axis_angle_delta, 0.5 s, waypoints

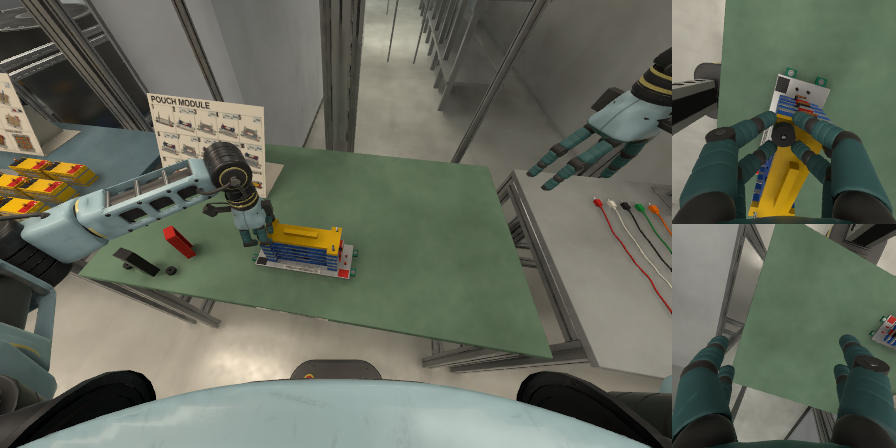R 449 -440 340, 0 0 -100, -25 97 0, 112, tips 19 -66 131, 19 66 131, -19 66 131, -19 -66 131. L 433 188 140, 0 0 -100, 99 11 0, 15, tips 19 16 131, 19 -15 131, -19 -15 131, -19 16 131. Base. Head 0 54. Camera 126 -1 622, 58 0 -81, 0 -100 0

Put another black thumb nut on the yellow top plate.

right position: 0.0 0.0 0.0; rotation: 0.02 1.00 0.01 0.1; thumb: 0.0 0.0 0.0; index: 0.0 0.0 0.0; middle: 0.0 0.0 0.0; ring: 0.0 0.0 0.0
left position: -0.1 1.6 3.4; gripper: 2.2; thumb: 0.0 0.3 0.0; index: 0.0 -0.4 -0.1; middle: 0.0 -0.3 0.0; ring: 0.0 0.3 0.0
base: 0.0 0.0 0.0
